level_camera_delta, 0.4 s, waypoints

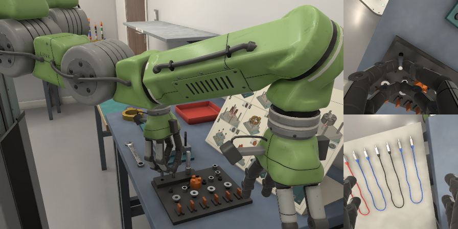R 151 311 340, 0 100 0, -14 0 99, 126, tips 18 -74 147, 18 74 147, -18 74 147, -18 -74 147. L -17 413 650, 11 99 -9, 64 0 77, 2, tips 18 8 146, 18 -10 147, -18 -5 145, -18 5 145. Base. Camera 481, 0 38 93, 100 1 0

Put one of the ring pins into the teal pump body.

R500500500i500500500m500500500r500500500 L494452552500516500498t500483491i500526487m500520488r500480488
